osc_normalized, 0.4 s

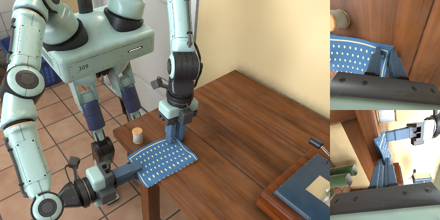R 493 -186 3, 8 99 -7, 1 7 100, 4. L 472 -42 15, -1 -9 -100, 11 99 -9, 21. Camera 906 -421 591, -60 48 -64, 62 78 0

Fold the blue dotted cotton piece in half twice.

[0.002, 0.004, 0.012, -0.110, 0.014, -0.002, 0.96, 0.000, 0.000, 0.000, 0.000, 0.000, 0.000, 0.56]
